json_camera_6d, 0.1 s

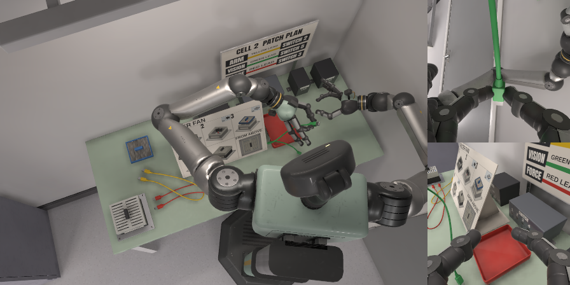R 438 -155 1470, -91 1 42, 14 -94 32, 36, tips 0 -31 145, 23 103 129, 0 23 146, -23 103 129. L 345 -70 1265, 84 47 29, 39 -88 29, 8, tips 0 14 144, 23 -77 145, 0 -12 145, -23 -83 143. Base. Camera 1620, -3 -33 -94
{"right": {"position": [0.438, -0.155, 1.470], "rotation": [-0.399, -0.352, -0.847, 0.142, -0.936, 0.322], "gripper": 0.036, "thumb": [0.000, -0.031, 0.145], "index": [0.023, 0.103, 0.129], "middle": [0.000, 0.023, 0.146], "ring": [-0.023, 0.103, 0.129]}, "left": {"position": [0.345, -0.070, 1.265], "rotation": [-0.388, 0.126, 0.913, 0.390, -0.875, 0.287], "gripper": 0.008, "thumb": [0.000, 0.014, 0.144], "index": [0.023, -0.077, 0.145], "middle": [0.000, -0.012, 0.145], "ring": [-0.023, -0.083, 0.143]}, "base": [0.000, 0.000, 0.000]}

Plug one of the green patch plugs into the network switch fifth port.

{"right": {"position": [0.446, -0.140, 1.478], "rotation": [-0.390, -0.363, -0.846, 0.159, -0.932, 0.326], "gripper": 0.014, "thumb": [0.000, -0.020, 0.142], "index": [0.023, 0.100, 0.132], "middle": [0.000, 0.004, 0.139], "ring": [-0.023, 0.100, 0.132]}, "left": {"position": [0.347, -0.094, 1.222], "rotation": [-0.285, 0.160, 0.945, 0.428, -0.861, 0.275], "gripper": 0.000, "thumb": [0.000, -0.003, 0.136], "index": [0.023, -0.077, 0.145], "middle": [0.000, 0.015, 0.131], "ring": [-0.023, -0.083, 0.143]}, "base": [0.000, 0.000, 0.000]}
